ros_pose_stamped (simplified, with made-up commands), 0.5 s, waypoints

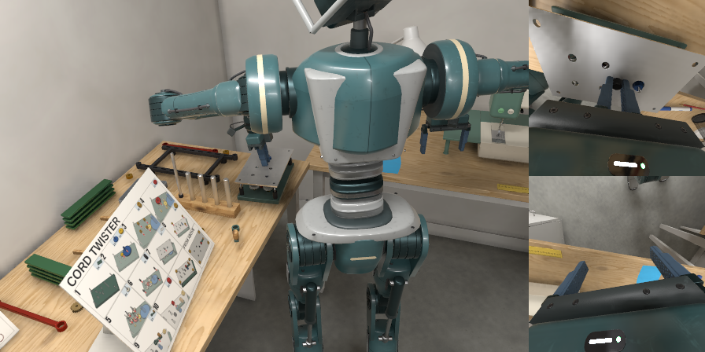R 273 -332 149, 0 0 -100, 0 100 0, 110. L 376 226 90, -5 -17 -98, 95 -30 0, 15. Base. Camera -903 210 869, 84 2 -55, -3 -100 -7
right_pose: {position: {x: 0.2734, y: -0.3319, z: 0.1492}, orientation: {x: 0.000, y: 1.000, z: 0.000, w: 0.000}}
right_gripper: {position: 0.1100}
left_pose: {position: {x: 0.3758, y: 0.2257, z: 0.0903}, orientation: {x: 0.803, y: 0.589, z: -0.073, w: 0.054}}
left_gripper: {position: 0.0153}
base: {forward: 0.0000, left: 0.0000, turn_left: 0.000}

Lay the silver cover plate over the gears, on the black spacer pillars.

right_pose: {position: {x: 0.2732, y: -0.3321, z: 0.1494}, orientation: {x: 0.000, y: 1.000, z: 0.000, w: 0.001}}
left_pose: {position: {x: 0.3754, y: 0.2249, z: 0.0861}, orientation: {x: 0.803, y: 0.590, z: -0.073, w: 0.054}}
left_gripper: {position: 0.0000}
base: {forward: -0.0002, left: 0.0001, turn_left: 0.000}
